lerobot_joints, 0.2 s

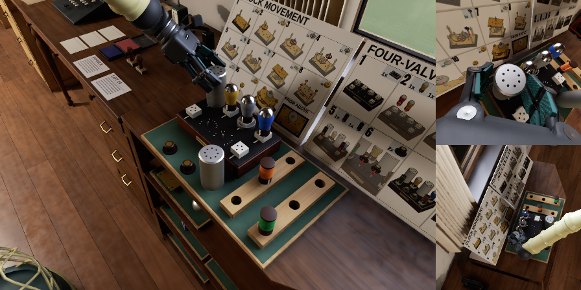R joints 129 -9 25 86 100 54 120, 908 -23 148, 53 -48 -70, -67 -74 1, 68. Torso joints 580. Camera 553 -599 596, 37 58 -73, 84 -54 -1
{"j1.pos": 129.0, "j2.pos": -8.9, "j3.pos": 25.5, "j4.pos": 86.3, "j5.pos": 100.3, "j6.pos": 54.4, "j7.pos": 119.9, "grip.pos": 61, "t1.pos": 579.6}

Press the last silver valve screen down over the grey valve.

{"j1.pos": 131.2, "j2.pos": -8.1, "j3.pos": 26.3, "j4.pos": 86.5, "j5.pos": 102.0, "j6.pos": 55.2, "j7.pos": 117.5, "grip.pos": 61, "t1.pos": 580.3}
